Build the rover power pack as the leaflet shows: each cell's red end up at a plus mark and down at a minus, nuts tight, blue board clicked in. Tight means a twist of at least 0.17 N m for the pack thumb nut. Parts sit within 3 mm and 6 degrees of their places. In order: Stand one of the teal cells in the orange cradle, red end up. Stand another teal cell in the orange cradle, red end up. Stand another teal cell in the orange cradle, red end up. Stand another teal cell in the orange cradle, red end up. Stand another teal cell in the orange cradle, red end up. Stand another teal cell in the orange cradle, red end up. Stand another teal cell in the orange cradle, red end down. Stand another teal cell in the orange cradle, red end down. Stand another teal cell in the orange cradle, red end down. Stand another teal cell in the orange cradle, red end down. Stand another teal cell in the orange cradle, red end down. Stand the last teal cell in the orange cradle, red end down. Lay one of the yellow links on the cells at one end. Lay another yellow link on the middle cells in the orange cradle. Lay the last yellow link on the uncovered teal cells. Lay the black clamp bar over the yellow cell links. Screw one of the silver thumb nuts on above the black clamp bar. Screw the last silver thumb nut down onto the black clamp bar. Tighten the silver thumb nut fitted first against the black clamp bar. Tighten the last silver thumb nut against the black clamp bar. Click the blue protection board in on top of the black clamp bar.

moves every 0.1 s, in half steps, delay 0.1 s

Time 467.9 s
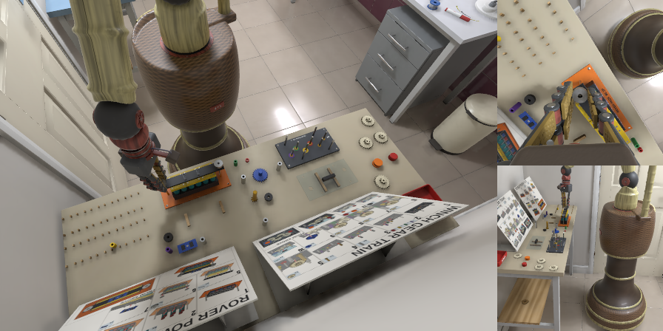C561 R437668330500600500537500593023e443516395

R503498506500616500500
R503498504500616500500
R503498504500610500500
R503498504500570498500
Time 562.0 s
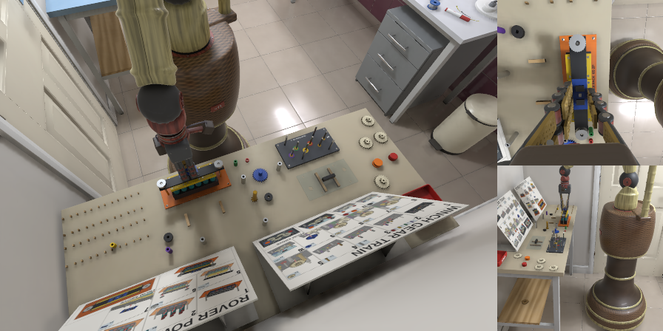C561 R457666337499600500462500592023e452513402

R503504504
R501506504
R500506502
R500506502
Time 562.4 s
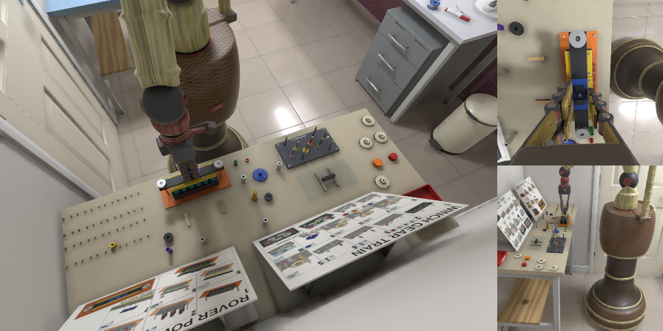C561 R458667338499600500462500592023e452513401

R499508504
R499510504
R499512504
R499514504
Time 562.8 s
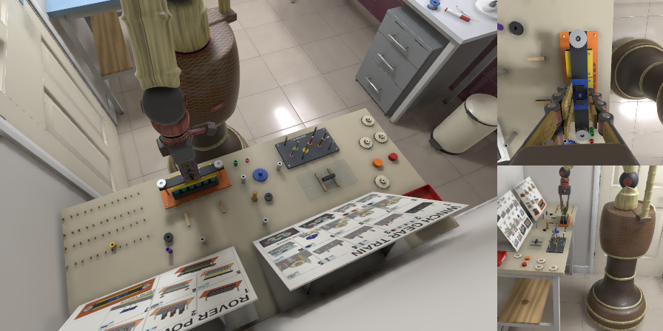C561 R458668338500600499462501592023e452514400

hold
hold
hold
hold
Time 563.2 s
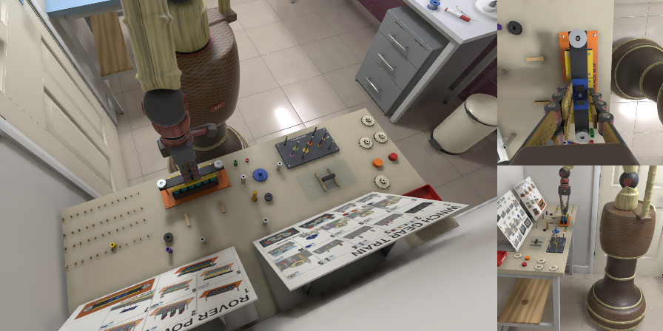C561 R458669338499600500462500592023e452514399

R499500504
R500496502
hold
hold
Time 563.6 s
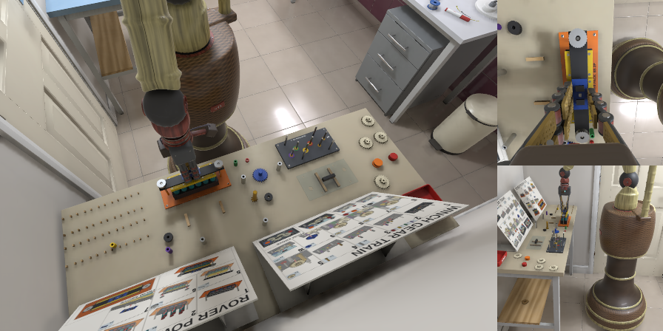C561 R458669338499600500462500592023e452514400

R500496502500500500513
hold
hold
hold
hold
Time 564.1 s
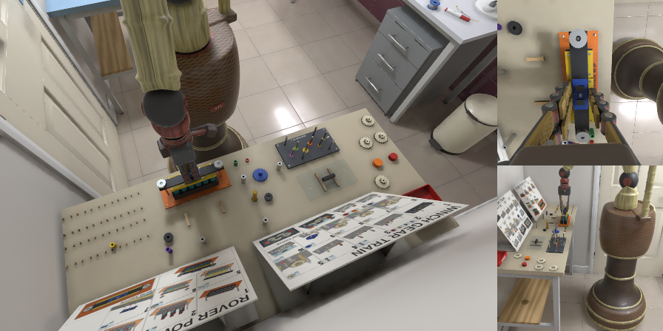C561 R458669337499600500462500592032e452514400

hold
R501484504500500500509
R501464504
R499438508
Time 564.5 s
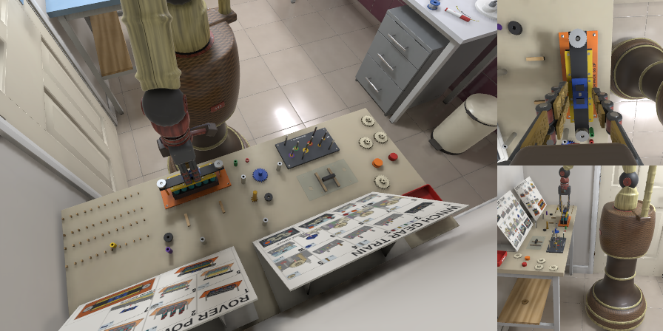C561 R458666338499600500462500592045e452513402

R494412515
R488398531500500500515
R482400548
R479418552
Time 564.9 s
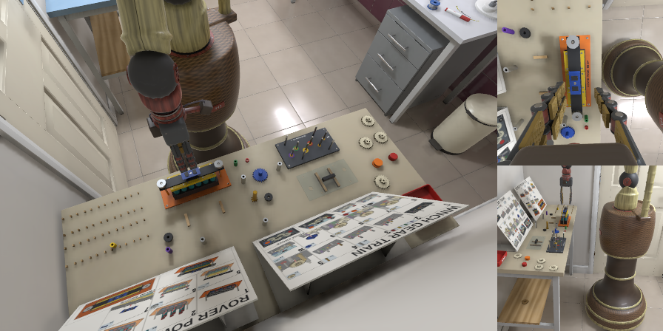C561 R456649342500600499462501592051e451505413

R482440544
R490464529
R496484514
hold
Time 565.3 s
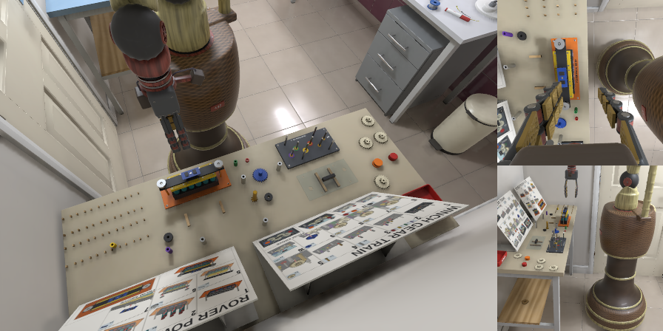C561 R453639349500600499462501592060e449499427

hold
hold
hold
R497496504
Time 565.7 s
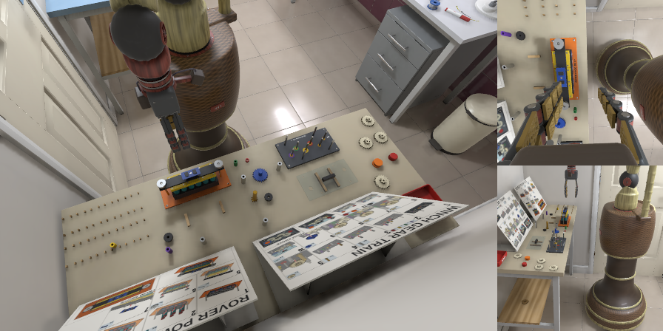C561 R453639349499600500462500592060e449499428

hold
hold
hold
hold
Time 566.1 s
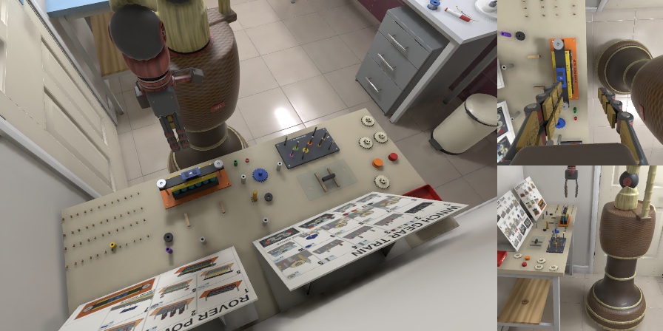C561 R453638349499600500462500592060e449499428

hold
hold
hold
hold
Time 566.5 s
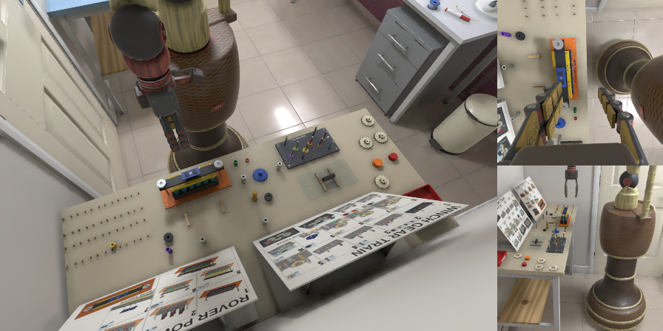C561 R453638349499600500462500592060e449499428

done
